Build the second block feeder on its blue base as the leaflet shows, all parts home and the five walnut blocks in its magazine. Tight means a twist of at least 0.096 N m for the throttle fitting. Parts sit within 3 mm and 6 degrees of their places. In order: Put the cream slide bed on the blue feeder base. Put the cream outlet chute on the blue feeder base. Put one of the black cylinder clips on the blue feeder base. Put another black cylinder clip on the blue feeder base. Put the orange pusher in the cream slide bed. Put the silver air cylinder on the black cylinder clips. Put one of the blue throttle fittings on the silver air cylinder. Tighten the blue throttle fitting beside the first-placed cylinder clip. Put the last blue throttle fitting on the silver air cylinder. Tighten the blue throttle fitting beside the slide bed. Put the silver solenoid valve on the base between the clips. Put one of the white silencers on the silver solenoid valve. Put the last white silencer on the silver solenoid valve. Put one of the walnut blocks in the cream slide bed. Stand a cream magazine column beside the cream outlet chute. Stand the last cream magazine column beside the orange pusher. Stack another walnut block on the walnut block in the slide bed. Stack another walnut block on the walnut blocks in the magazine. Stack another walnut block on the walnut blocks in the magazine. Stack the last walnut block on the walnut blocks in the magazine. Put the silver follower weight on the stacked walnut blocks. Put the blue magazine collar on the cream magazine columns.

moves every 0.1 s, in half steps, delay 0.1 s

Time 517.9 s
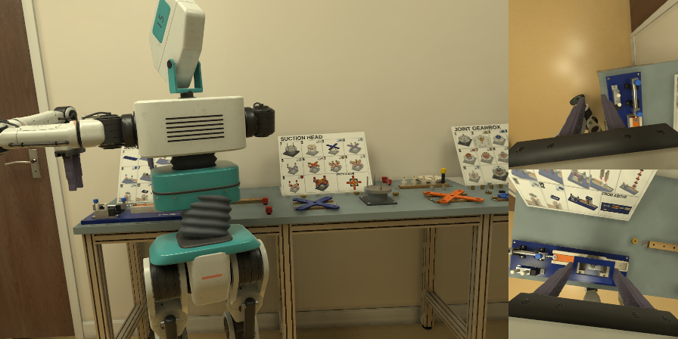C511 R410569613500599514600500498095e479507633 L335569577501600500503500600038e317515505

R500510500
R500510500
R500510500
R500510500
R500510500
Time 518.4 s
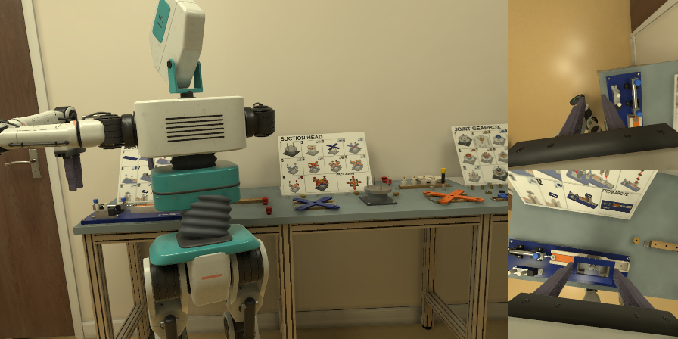C511 R410572613500599514600500498095e479508633 L335569577501600500503500600038e317515505

R500508500
R500508500
R500508500
R500506500
R500506500
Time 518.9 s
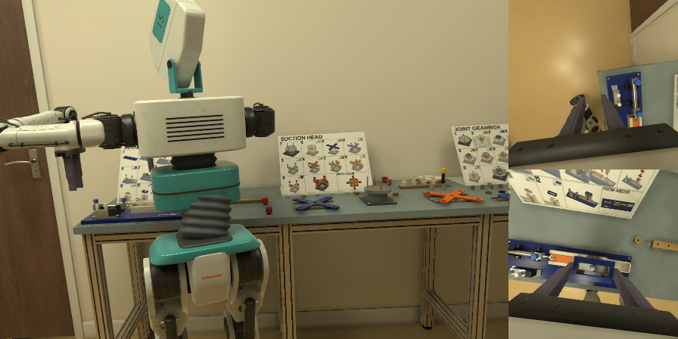C511 R410574613500599514600500498095e479509633 L335569577501600500503500600038e317515505

R500506500
R500506500
R500506500
R500506500
R500506500
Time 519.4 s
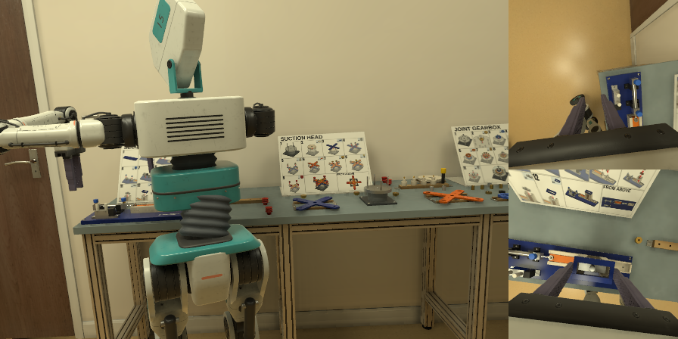C511 R410576613500599514600500498095e479510633 L335569577501600500503500600038e317515505

R500510500
R500512500
R500514500
R500500500
hold
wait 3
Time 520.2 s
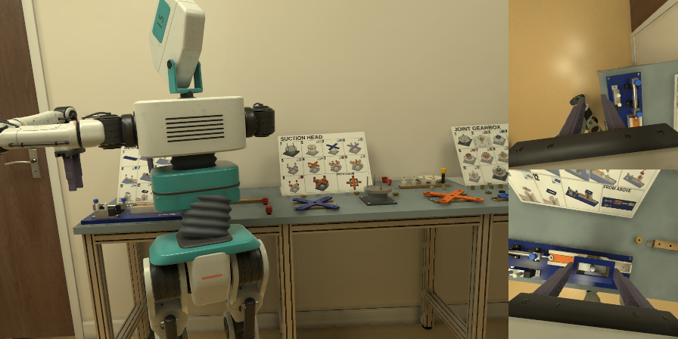C511 R410576613500599514600500498095e478510633 L335569577501600500503500600038e317515505

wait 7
R500502500
R500506500
R500510500
R502512500
R502516500
hold
R500520500
hold
R500522500
R500524500
R498500502
R500500502
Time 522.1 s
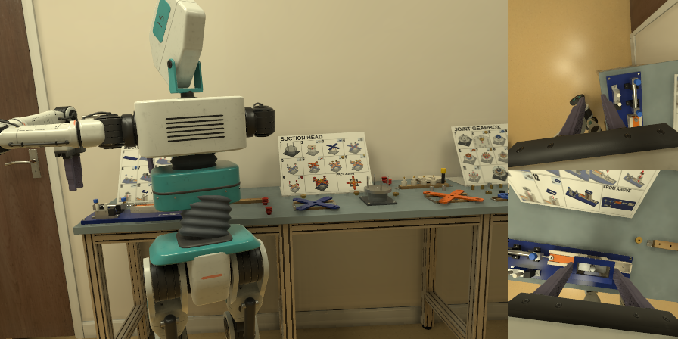C511 R410576613500599514600500498095e478510633 L335569577501600500503500600038e317515505

hold
hold
hold
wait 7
R500504498
R500506498
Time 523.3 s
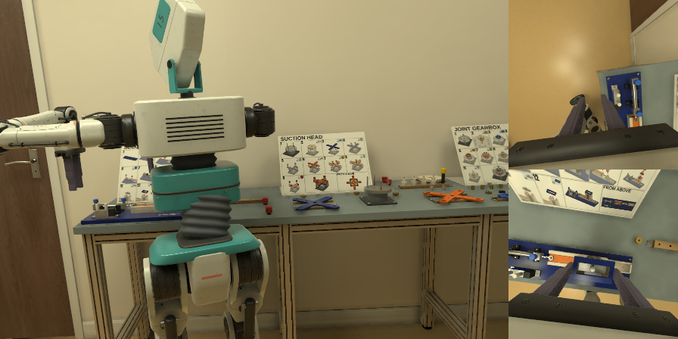C511 R410576613500599514600500498095e479510633 L335569577501600500503500600038e317515505

R500510500
R500512500
R500514500
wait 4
R502510500
R502506498500500500514
R500504498500500500511
